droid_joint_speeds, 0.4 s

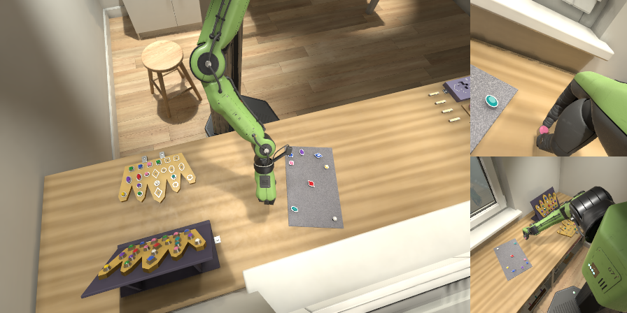R joints -26 47 70 -34 103, 260 -612 56, 16 -2 -99, 25 -97 6, 4, tips 15 33 124, 16 60 126, 7 45 65, -10 42 58. Torso joints 856. Base. Camera 202 -855 882, -12 40 -91, 96 29 0

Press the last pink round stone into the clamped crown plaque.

[-0.47, 0.16, -0.06, 0.16, 0.60, 1.00, 0.000, 0.000, 0.000, 0.000, 0.000, 0.000, 0.000, 0.000, 0.000, 0.000, 0.000, 0.000, 0.000, 0.000, 0.000, 0.000]
